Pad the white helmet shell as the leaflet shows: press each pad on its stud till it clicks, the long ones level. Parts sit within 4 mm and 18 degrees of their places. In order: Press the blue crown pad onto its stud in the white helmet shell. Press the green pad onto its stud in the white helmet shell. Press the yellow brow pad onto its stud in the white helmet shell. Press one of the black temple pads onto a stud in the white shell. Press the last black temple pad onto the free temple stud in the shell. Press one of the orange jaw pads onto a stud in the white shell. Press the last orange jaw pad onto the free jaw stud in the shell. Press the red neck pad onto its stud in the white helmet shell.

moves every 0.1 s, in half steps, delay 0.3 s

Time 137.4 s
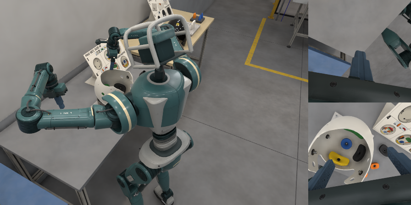C542 R430699559478596514479481596110e520647565 L385709464521597485597478494000e387657397

R521500608500524522500e551516512
R521506606499524520500e540520510
R518528598497524521500e534528509
R514552589500524522500e530538509
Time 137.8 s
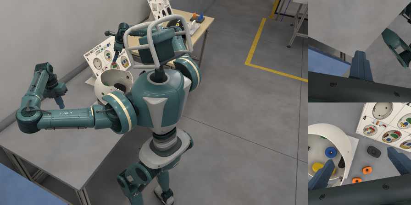C542 R434699584466592518499480598110e532652570 L385709464521597485597478494000e387657397

R512576573500524522500
R511590557500524522500
R509600543500524522500
R505602534500524522500
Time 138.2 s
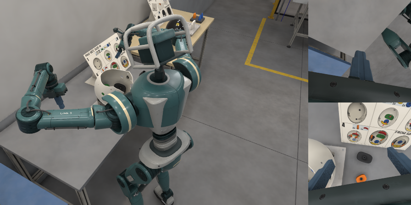C542 R437706605455586524519483597110e539658572 L385709464521597485597478494000e387658397

R502606526500524522500
R500608522500524522500
R501608516500524522500
R504610512499524520500
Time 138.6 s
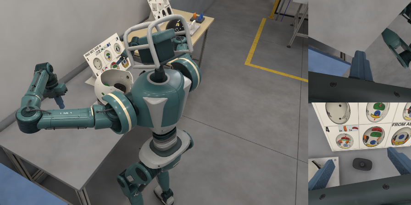C542 R439726615447579532539488591110e543669573 L385709464521597485597478494000e387657397

R503606508499522520500
R503598506499520520500e489574483
R501582504499516516500
R500568502500512510500
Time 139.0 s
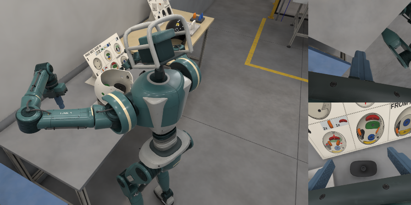C542 R440748619442570542555496583110e543682572 L385709464521597485597478494000e387657397

R498556502501510508500
R498550500501506506500
R498530500
hold
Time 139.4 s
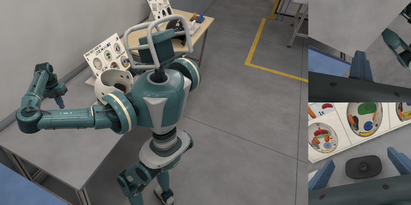C542 R440764621440565547564503577110e541696568 L385709464521597485597478494000e387658397

R500500500
hold
hold
R502508500
R502518498
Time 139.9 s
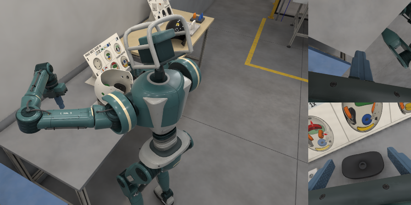C542 R440770621440563549565504576110e539702565 L385709464521597485597478494000e387658397

R500524498
R498522500500502500500
R500516500
hold
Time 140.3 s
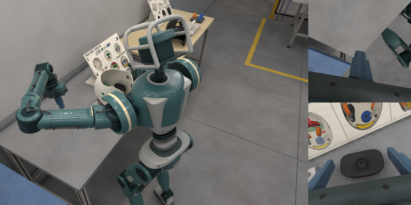C542 R440772621440563549565504576110e539703565 L385709464521597485597478494000e387658397

hold
hold
R500500500500500500460
R500500500500500500460
R500500500500500500460
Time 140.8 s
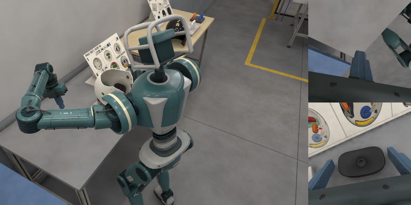C542 R440775621440563549566504575110e537706563 L385709464521597485597478494000e387658397

R500500500500500500460
R500500500500500498490
R500500500500500498490
R500500500500500500490
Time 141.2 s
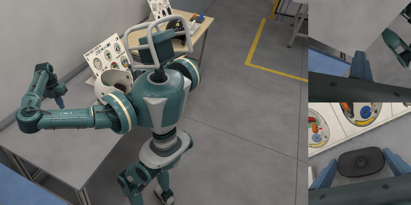C542 R440775621440563549566504575093e537706563 L385709464521597485597478494000e387658397

hold
hold
hold
hold
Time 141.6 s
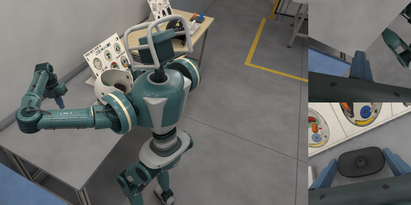C542 R440775621440564549566504575093e537705564 L385709464521597485597478494000e387658397

R500464500498502500500e508472515
R500428498494506499500
R501408496486516498500
R505408493479522495500
R505406493477526494500
R504408489477528494500
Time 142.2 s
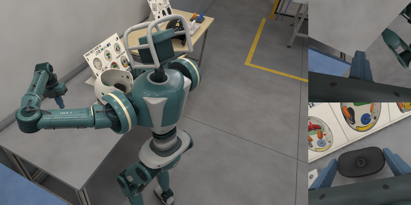C542 R440770621441564549567505574093e539700566 L385709464521597485597478494000e387657397

R503408483477528496500e494450513
R505406481475528496500e494450511
R502408477475526496500e487454508
R500410472475526494500e481456505
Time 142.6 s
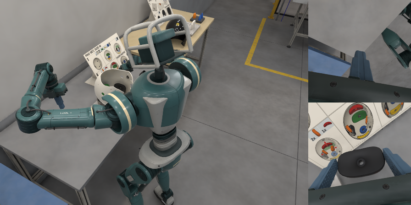C542 R442749620453574548580513559093e541689570 L385709464521597485597478494000e387657397

R500412464475528494500e476456504
R501416457477528496500
R500420447477528496500
R498424439475528494500
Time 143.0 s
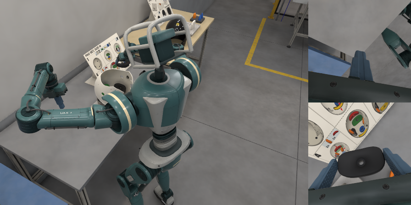C542 R443730616464583542590519540093e539680572 L385709464521597485597478494000e387657397

R501432429475528494500
R502440423477528496500
R503448417477528496500
R502452413475528494500
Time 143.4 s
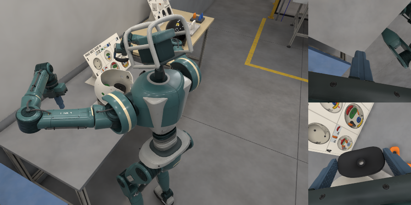C542 R444714607475591533596521517093e534672572 L385709464521597485597478494000e387657397

R501462407475526494500
R503474402475526496500
R504488398475528496500
R504498398475528494500e483488495
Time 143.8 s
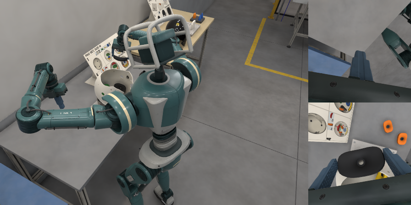C542 R446704590484596521598518494093e529666571 L385709464521597485597478494000e387657397

R500506401477526494500e485482494
R499512407479524495500
R499520427481520497500
R499524454488514498500
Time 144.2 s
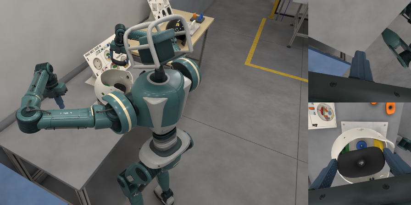C542 R448701569490599507595512472093e525665570 L385709464521597485597478494000e387657397

R500518478492506499500
hold
hold
hold
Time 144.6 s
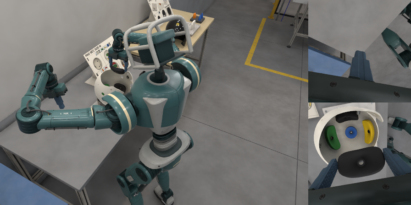C542 R449705553493600496590505457093e522665569 L385709464521597485597478494000e387658397

R496522501
R494548501502502500500
R489570498
R485578494500502502500
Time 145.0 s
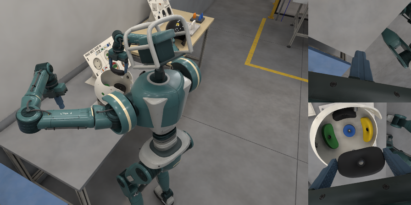C542 R449706552493600494590504457093e522666569 L385709464521597485597478494000e387658397

R480584489
R478582487499502504500
R473580484497504505500
R471576480495506505500
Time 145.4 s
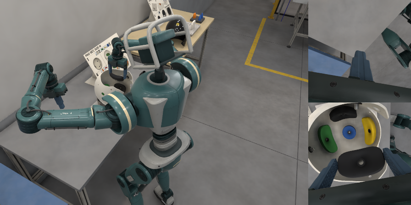C542 R447720552493600495590505456093e521672569 L385709464521597485597478494000e387658397

R470574478493504505500
R471570480491504506500
R472560488489502506500
R475554494489502506500
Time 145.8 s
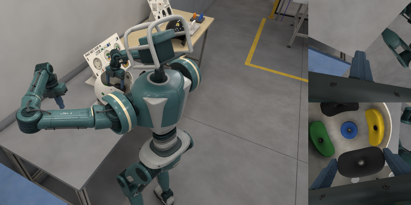C542 R441737548490599493588506453093e518681567 L385709464521597485597478494000e387658397

R479548497486500504500
R482542501486500502500
R485534504486500502500
R486526504488500502500
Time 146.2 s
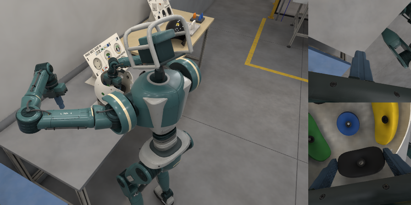C542 R435751545486598486587505451093e515689564 L385709464521597485597478494000e387658397

R492514503492500503500
hold
R500500502
hold
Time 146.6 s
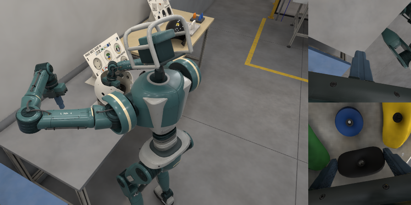C542 R432759545485596476587501451093e513694562 L385709464521597485597478494000e387658397

R500500500
R497502494500498498500
R496504490
R496504490
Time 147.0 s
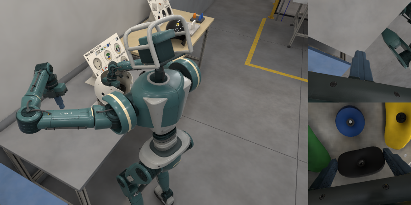C542 R432760546484595475587502451093e514695562 L385709464521597485597478494000e387658397

R497504492500500498500
R497504492
R496502490
R496502490
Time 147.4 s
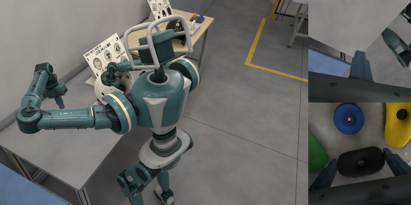C542 R431760544485596474588501452093e512695561 L385709464521597485597478494000e387658397

R494504491
R495504493
R495502493
hold
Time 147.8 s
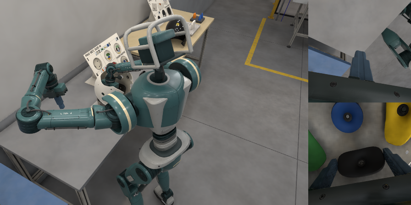C542 R430761542486596474588500452093e511696560 L385709464521597485597478494000e387658397

R497500496
hold
hold
R497500496498500500509
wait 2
